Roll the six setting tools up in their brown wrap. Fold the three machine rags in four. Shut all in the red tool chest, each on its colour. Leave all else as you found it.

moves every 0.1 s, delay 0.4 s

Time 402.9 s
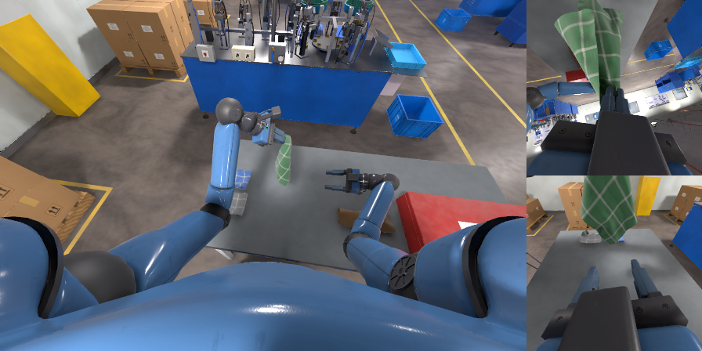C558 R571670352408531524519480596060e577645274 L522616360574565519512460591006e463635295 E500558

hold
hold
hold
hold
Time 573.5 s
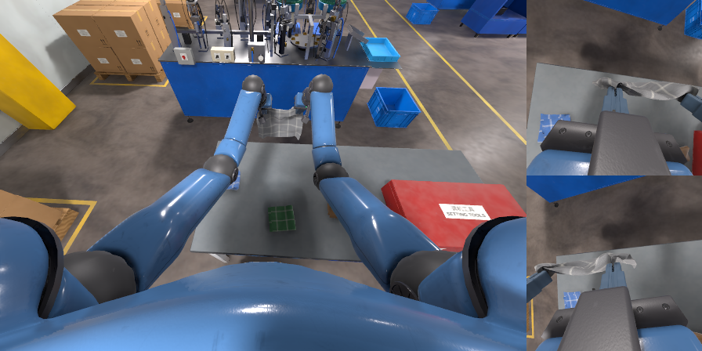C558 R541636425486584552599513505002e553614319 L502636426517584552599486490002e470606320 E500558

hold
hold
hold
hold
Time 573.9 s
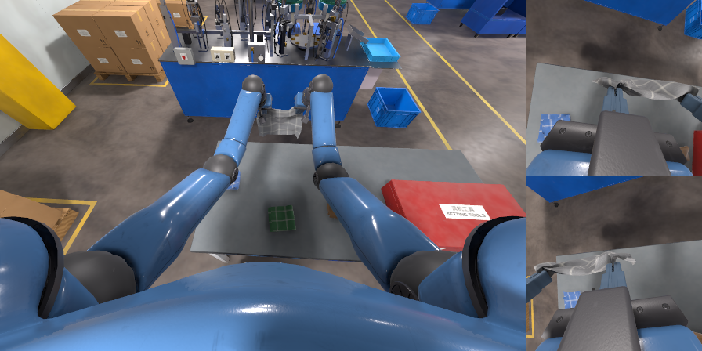C558 R542636425486584552599513505002e553614319 L502636426517584552599486490002e470606320 E500558

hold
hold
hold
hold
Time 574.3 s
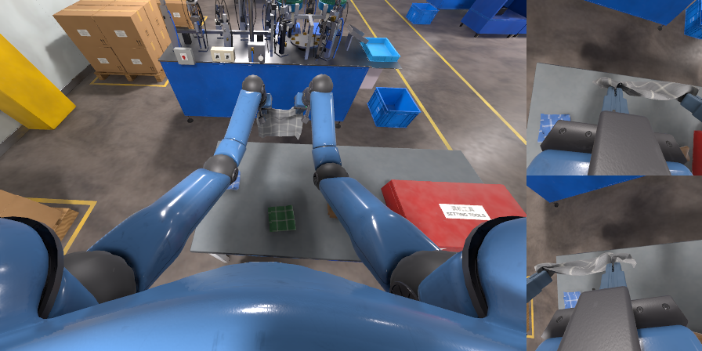C558 R541636425486584552599513505002e553614319 L502636426517584552599486490002e470606320 E500558

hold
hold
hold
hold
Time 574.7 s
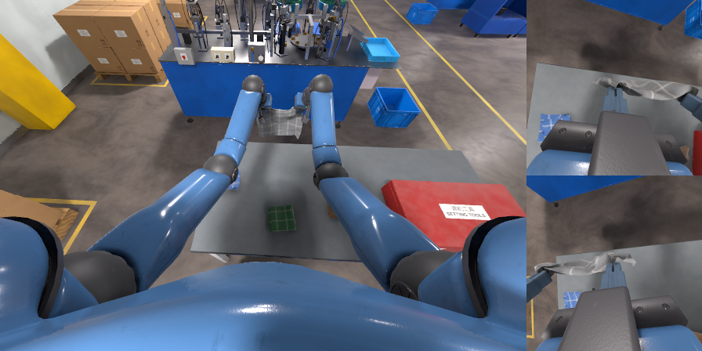C558 R541636425486584552599513505002e553614319 L502636426517584552599486490002e470606320 E500558

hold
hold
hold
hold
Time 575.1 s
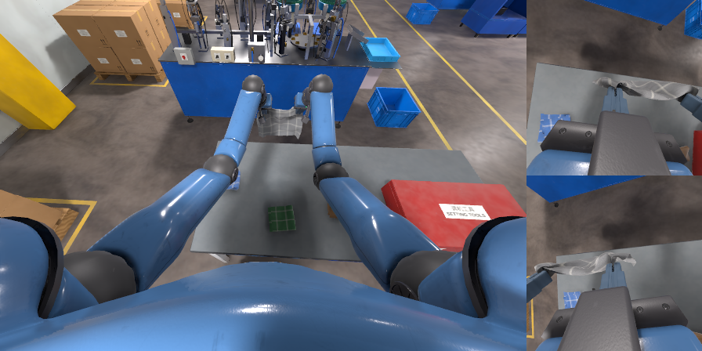C558 R541636425486584552599513505002e553614319 L502636426517584552599486490002e470606320 E500558

R500503499e500503500 L500503500e500503501
R500510499e500510500 L500510500e500510501
R500518500e500517500 L500517500e500517500
R500524501e500521500 L500524500e500521499
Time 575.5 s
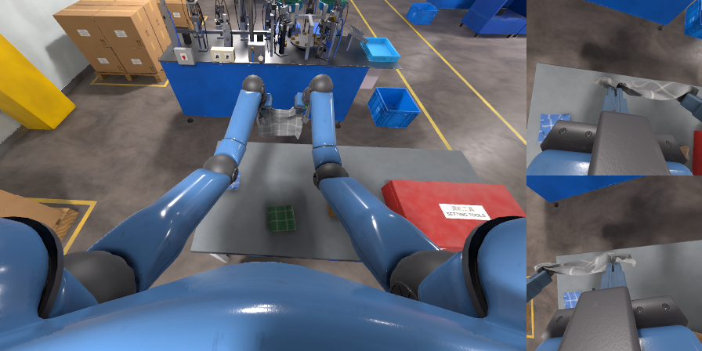C558 R542636425486584552599513505002e553614319 L502636426517584552599486490002e470606320 E500558

R500524500e500521499 L500525500e500522499
R500521500e500520500 L500521500e500520500
R500517499e500519501 L500517499e500519500
R500517499e500519500 L500518499e500519500
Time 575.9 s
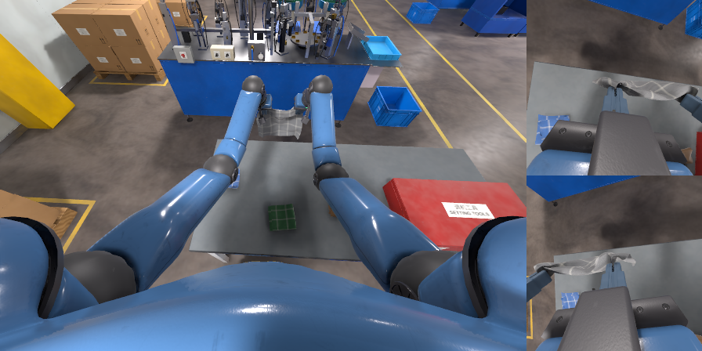C558 R542637425486584552599513505002e553613319 L502637426517583552599486490002e470605320 E500558

R500518499e500519500 L500518499e500519500
R500519500e500519501 L500518500e500519500
R500518500e500519501 L500518500e500519501
R500513500e500517502 L500514500e500518501
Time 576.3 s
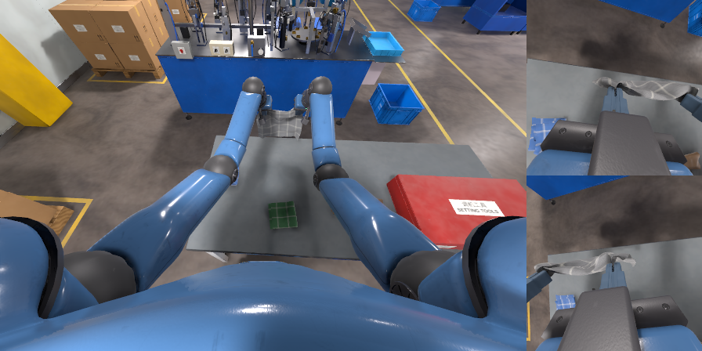C558 R542638425486584552599513505002e553614319 L502638426517584552599486490002e470606320 E500558

R500506500e500511502 L500506499e500511501
hold
hold
hold
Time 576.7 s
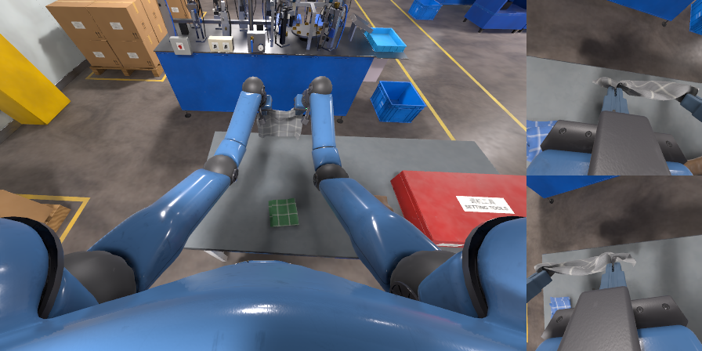C558 R542637425486584552599513505002e553614319 L502638426517584552599486490002e470606320 E500558

hold
hold
hold
R501508498499500500500 L500507499499501501500
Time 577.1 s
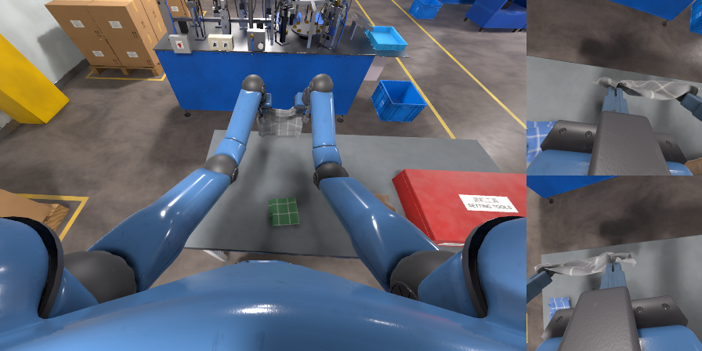C558 R542636425486584552599513505002e553614319 L502636426517584552599486490002e470606320 E500558

R501516495 L499514497
R502522492499500500500 L499519493499500500500
R502523489498500500500 L500522490498500499500
R500521486498500500500 L499519488497501500500
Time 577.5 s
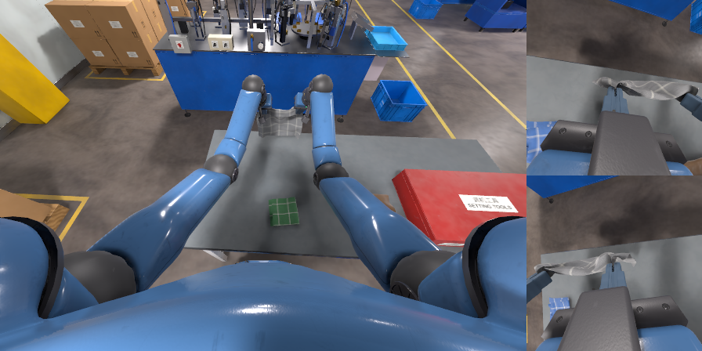C558 R542636425486584552599513505002e553614319 L502637426517584552599487490002e470606320 E500558

R499517484498500500500 L497515485497501500500
R498513480497500500500 L496511480497500500500
R496510476496500500500 L496510475496500500500
R495508473496500500500 L496508472496500500500
